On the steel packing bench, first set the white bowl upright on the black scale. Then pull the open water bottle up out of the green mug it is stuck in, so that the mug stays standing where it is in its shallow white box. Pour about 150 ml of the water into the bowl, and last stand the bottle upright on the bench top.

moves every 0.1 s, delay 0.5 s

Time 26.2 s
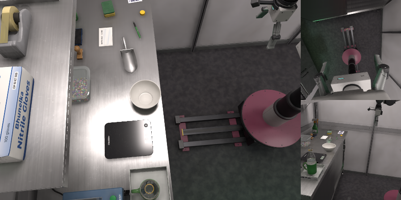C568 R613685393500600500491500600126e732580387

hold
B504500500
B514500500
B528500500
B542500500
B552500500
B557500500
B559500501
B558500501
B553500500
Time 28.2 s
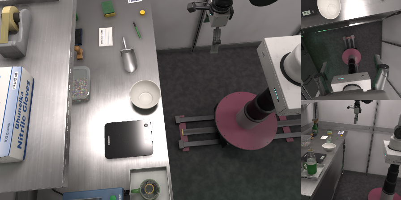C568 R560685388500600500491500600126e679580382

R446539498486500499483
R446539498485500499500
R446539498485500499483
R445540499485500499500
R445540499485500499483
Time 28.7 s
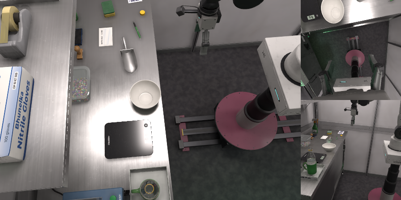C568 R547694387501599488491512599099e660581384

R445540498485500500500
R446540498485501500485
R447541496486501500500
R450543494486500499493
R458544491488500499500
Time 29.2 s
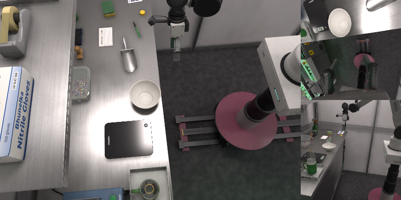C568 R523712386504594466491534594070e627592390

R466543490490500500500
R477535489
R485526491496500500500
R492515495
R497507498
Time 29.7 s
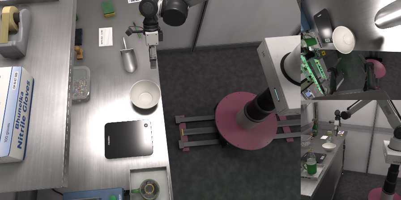C568 R501730384505585447492553585051e601612397

hold
hold
hold
hold
R500509497500500500496
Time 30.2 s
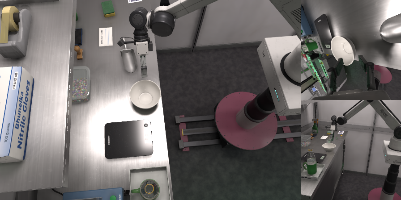C568 R494741380506581442493558581051e591622398

R501518493500500500489
R501529489
R501533488500500500488
R501529490
R501522492
R501513495
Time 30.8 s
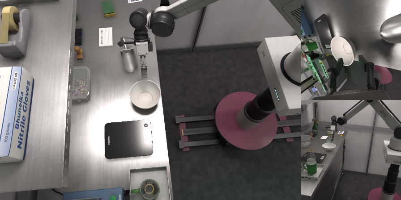C568 R494742380506581442493558581047e590623398

R500507497
hold
R500501500
R500500500500500500469
hold
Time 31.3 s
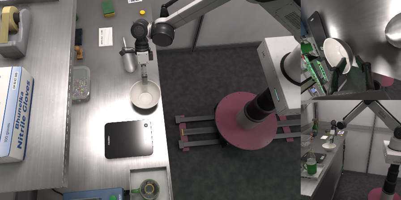C568 R495753376506581442493558581031e586628397

hold
hold
hold
hold
hold
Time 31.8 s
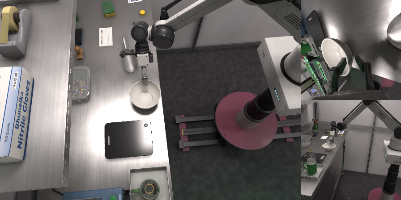C568 R495755375506581442493558581028e586629396

hold
hold
hold
hold
R501498501
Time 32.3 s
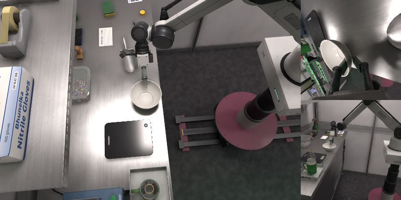C568 R495755375506582443493558581011e586629396

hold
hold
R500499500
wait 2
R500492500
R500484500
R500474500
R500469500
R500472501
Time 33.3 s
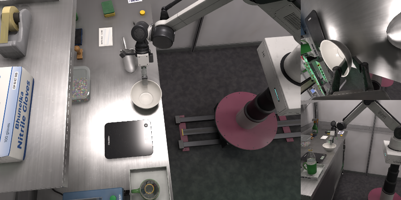C568 R495755375506582443493558581011e586629396

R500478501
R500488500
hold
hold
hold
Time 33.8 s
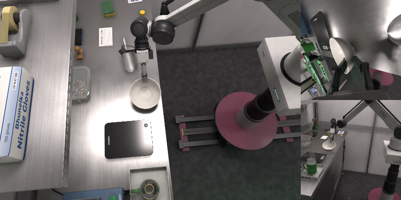C568 R495747375506582442493558581018e589625396

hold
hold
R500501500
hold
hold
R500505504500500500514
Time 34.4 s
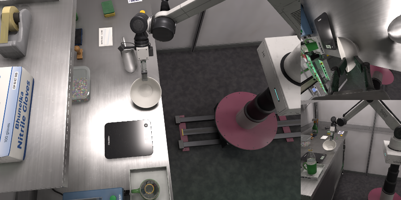C568 R495742375506581442493558581022e591622396

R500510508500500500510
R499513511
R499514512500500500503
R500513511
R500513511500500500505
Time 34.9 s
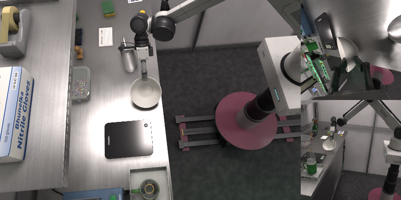C568 R495742375506581442493558581021e591622396

R499513510
R499512510
R499512509
R500512509501500500505
R500511508
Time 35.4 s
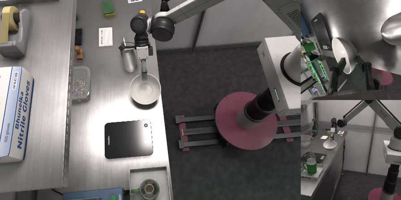C568 R495747379505581442493558581034e589625398

R500510507
R500507505
hold
hold
hold
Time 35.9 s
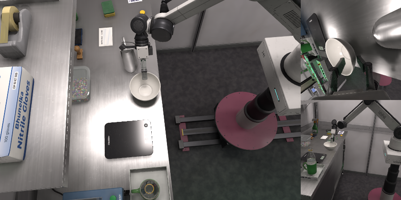C568 R494753384505581442493558581042e586630401

R500500502500500500496
R501500503500500500460
R501501504500500500461
R501501503
hold
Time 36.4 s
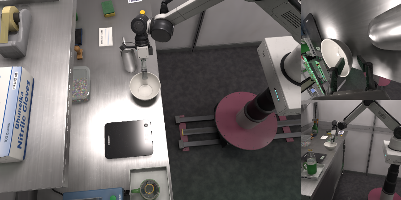C568 R494756385505582442493558581042e585631401

hold
hold
R500492501
R500484501
R501474500
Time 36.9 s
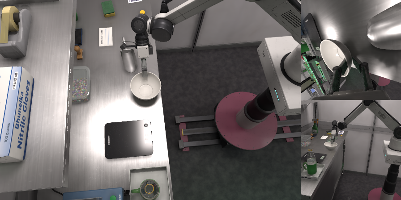C568 R495756386506581442493558581010e585631402

R501469500
R500472500
R500478500498500500500
R500487500
hold
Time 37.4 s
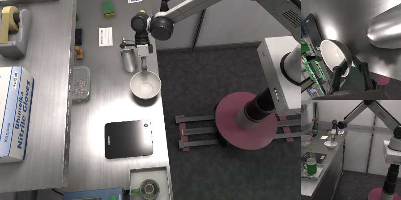C568 R495752387506582443493557582010e587628402

hold
hold
R497499491
R493499480
R486499464
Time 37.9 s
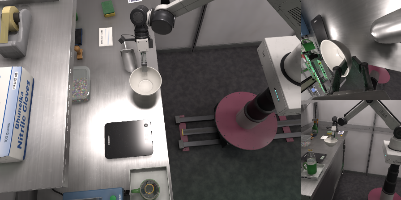C568 R495743387505582442493558581010e591624401

R482500452
R478500444
R477499439
R476499438
R477499437
R476499437
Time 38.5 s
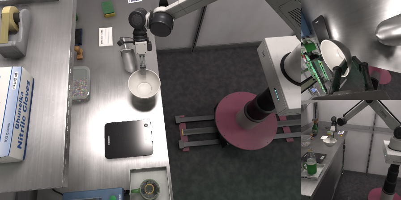C568 R492743379505582442493558581010e589625396

R476499437
R476500438
R477502440
R481509450
R486517463
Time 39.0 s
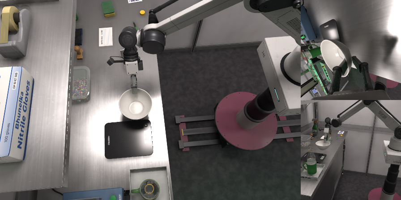C568 R482744352506582443493558581010e584630384

R491519479
R495516490
R499509496
R500504499
hold
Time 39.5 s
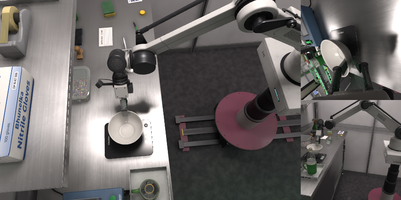C568 R473745329506582443493558581010e580637374

hold
hold
R500499500500500500540
hold
hold
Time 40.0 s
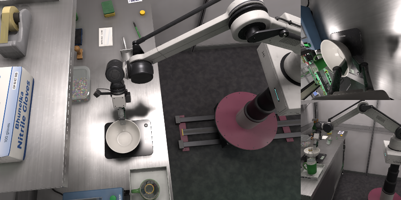C568 R471751323505581442493558581010e577642371

hold
hold
hold
hold
hold
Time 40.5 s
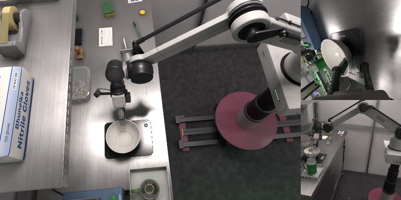C568 R471751323506581442493558581022e577642371

R500490504500500503500
R500479507500499505503
R502464509499498510500
R504457507499496514509
R512461496499495518500
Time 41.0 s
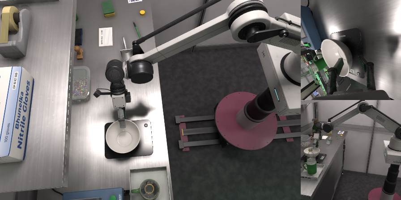C568 R471751323506581442493558581050e577642371

R519471484499494521513
R525483472499494522500
R528490465499494523515
R530493462499494523500
R531494462499494523515
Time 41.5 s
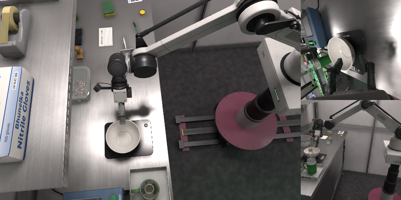C568 R471741325499581442485558580060e582633373

R531495462499494523500
R531495462499494523514
R530495462499494523500
R531494462499494523514
R531494461499494522500
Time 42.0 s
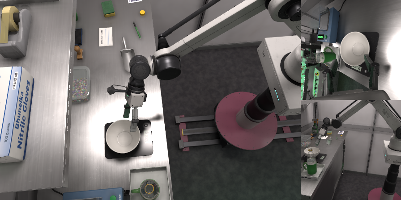C568 R481733315478576439460550577084e596616369

R531495459499494522511
R531496455499494523500
R530497452499494523505
R529497451499494521500
R526498453499494519500
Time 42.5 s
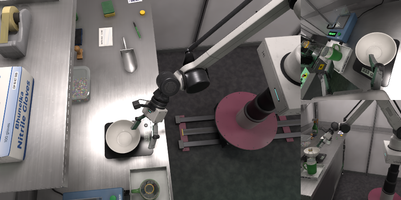C568 R495730298459564435439533572110e605609362

R521499462499496515500
R515500472499497510500
R508500484499498506500
hold
R501500498
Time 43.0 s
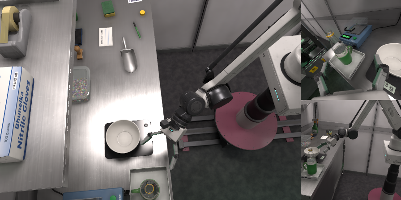C568 R508728279446547430425511565125e609608352

hold
hold
R494504492500500500496
R487508484500501500488
R479514473
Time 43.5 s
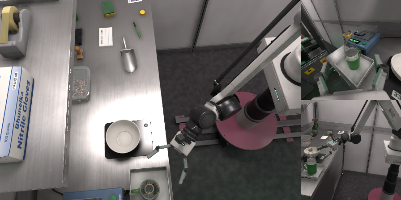C568 R515728268443537427421500562125e609611345

R474517468500501500490
R472518466500501500500
R473517467500501500483
R478514473
R484510481500501500460
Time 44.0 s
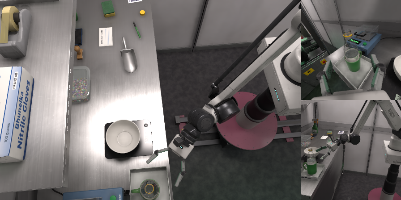C568 R511730263442537427421500562113e607614342

R491506488500500500460
R496503494500500500460
R498501498500500500460
R500501499500500500460
R500501499500500500490
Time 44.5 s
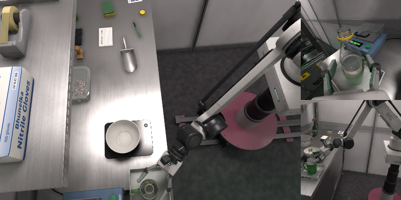C568 R501737251442537428422500563088e602623336

R500501500500500500490
R500501500500500500490
R500501500500500500490
hold
hold
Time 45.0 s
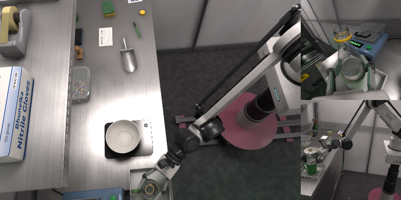C568 R499738248442537428422500563057e601626334

R500490499
R500479499
R501464500
R501455501
R501452501
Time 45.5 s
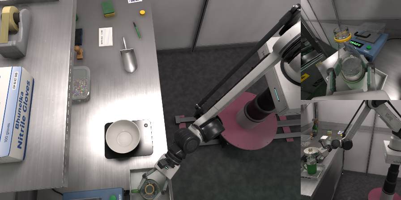C568 R499738248442537428422500563056e601626334

R500453501
R500460501
R500469500
R500481500
hold
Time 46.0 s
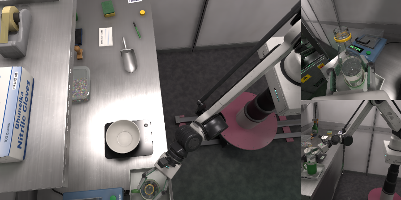C568 R499726248442538428422500563056e605619337

hold
hold
hold
R497499510503501500500
R493499521507502501500
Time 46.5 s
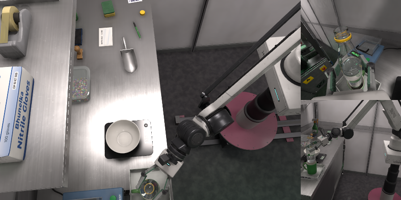C568 R500712248442537428422500563056e613610342

R487498537511503502500
R482498549515504502500
R479498559518505502500
R477498564520506503500
R476500566521507503500
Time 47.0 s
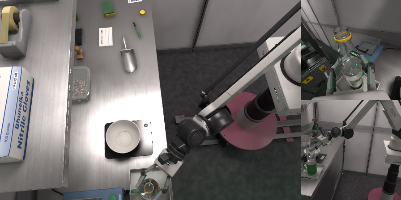C568 R498712251441539430423498563056e614609343

R476503567521507504500
R476507567522506504500
R476509566522505504500
R476513565523505504500
R476516565523505505500
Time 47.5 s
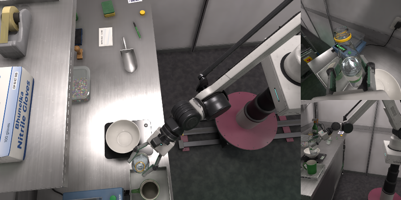C568 R489711275435553446428478565056e616604352

R477520564524505505500
R478522563524504505500
R478524561524504505500
R479524559524504504500
R482524551524504504500
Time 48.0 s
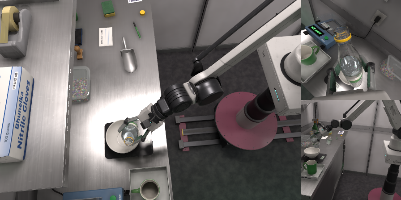C568 R479716303427562470435452559056e614603357

R486524540524503504500
R492523525524502505500
R496522513524502505500
R499520505523501504500
R500516502521501503500
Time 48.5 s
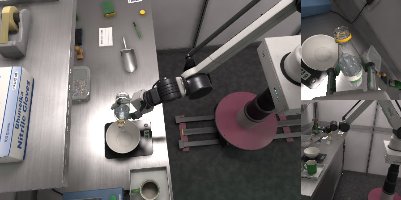C568 R470725327422563493441432544056e607608359

R500510502518501502500
R500505501515501502500
R501501500512500501500
R501500500510500501500
hold
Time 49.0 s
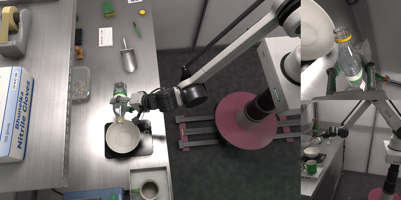C568 R466735336418555516448417519056e599616356

R500499499
hold
R500499500501500500500
hold
hold
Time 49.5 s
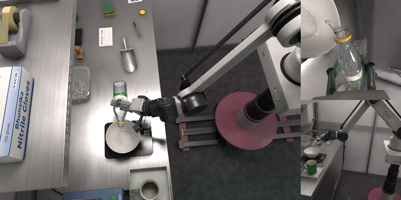C568 R467737337417549527450414502056e596621351

hold
hold
hold
hold
R500499500502500500500
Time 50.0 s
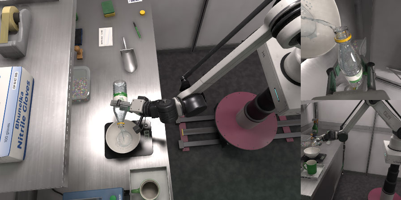C568 R466737337417548527450414501056e596622350

R500499500504500500500
hold
R500500500503500501500
R501500501502500501500
R500500500502500500500
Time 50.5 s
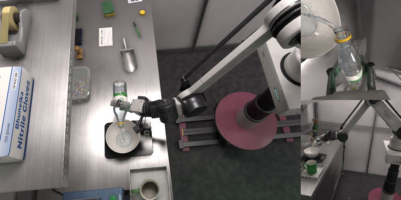C568 R466737337417548527450414501056e596622350

R500499500502500500500
hold
R501499500502500500500
hold
hold
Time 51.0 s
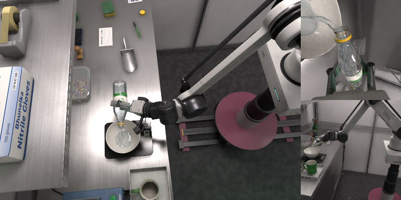C568 R466737337417547529451413497056e596623350

R500499500501500500500
hold
R500499500502500500500
hold
R500500500
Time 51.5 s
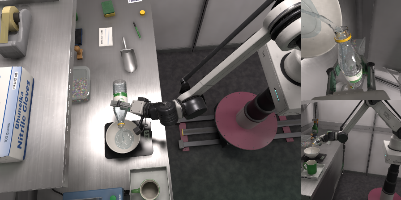C568 R467737337417546530450413495056e596623349

hold
hold
hold
hold
hold
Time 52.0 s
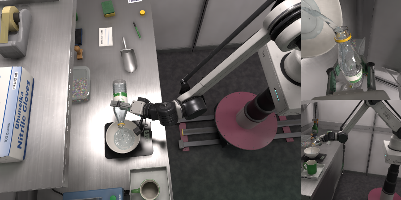C568 R466737337417546531450414494056e596623349

hold
R500499500502500501500
R500499500504500501500
hold
R501500500503500500500
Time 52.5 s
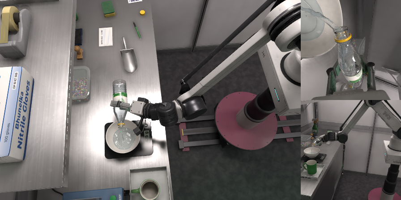C568 R466737337417546531450413494056e595623349

hold
hold
hold
hold
hold
